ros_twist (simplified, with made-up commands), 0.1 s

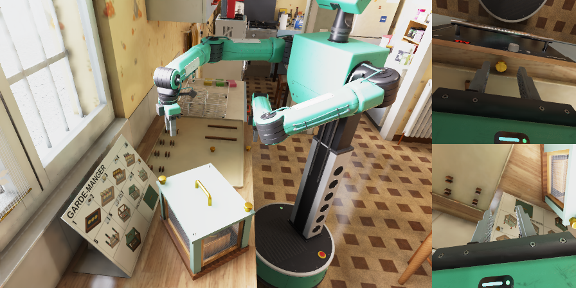R 745 -70 295, -1 0 -100, -6 100 0, 39. L 271 -168 92, -1 1 -100, 50 86 0, 46. Base. Camera 982 802 837, -37 -74 -56, -91 42 4

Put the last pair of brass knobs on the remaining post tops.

right_twist: {linear: {x: 0.003, y: 0.002, z: -0.002}, angular: {x: 0.00, y: 0.00, z: 0.00}}
right_gripper: {position: 0.039}
left_twist: {linear: {x: 0.068, y: -0.040, z: -0.088}, angular: {x: 0.00, y: 0.00, z: 0.00}}
left_gripper: {position: 0.046}
cmd_vel: {linear: {x: 0.000, y: 0.000}, angular: {z: 0.00}}
